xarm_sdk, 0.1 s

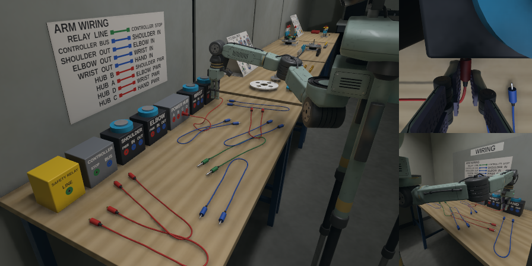R 765 -317 59, 0 0 -100, 0 -100 0, 12. Base. Camera 203 954 547, 41 -79 -46, -89 -46 0
arm.set_servo_cartesian([765.1, -317.4, 59.4, -180.0, 0.2, -0.2])
arm.set_gripper_position(88)
base.move(0.0, 0.0, 0.0)

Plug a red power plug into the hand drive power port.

arm.set_servo_cartesian([770.9, -317.8, 58.4, -179.8, -0.3, 0.3])
arm.set_gripper_position(0)
base.move(0.0, 0.1, 0.0)
